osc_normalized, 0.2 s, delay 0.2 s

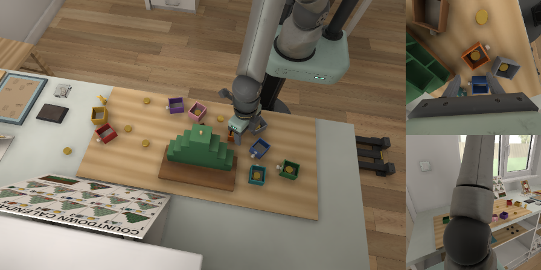R 455 -151 75, 9 14 -99, -87 49 -1, 60. Base. Camera 859 -231 819, -45 -7 -89, -18 98 2

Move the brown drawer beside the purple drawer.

[-0.008, -0.313, 0.015, 0.046, -0.051, -0.225, -0.09, 0.000, 0.000, 0.000]
